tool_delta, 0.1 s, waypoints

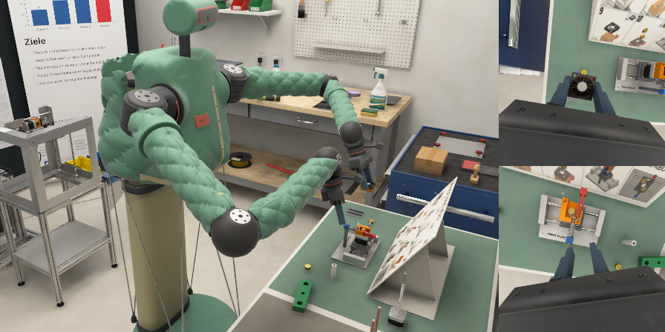R 316 770 1287, 27 95 -16, -9 -14 -99, 30. L 456 750 1505, 35 90 -25, -58 0 -81, 41. Base. Camera 900, 0 41 91, 100 -1 0

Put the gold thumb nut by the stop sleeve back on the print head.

R484508499503497470500 L500500500500500500494 B500500500
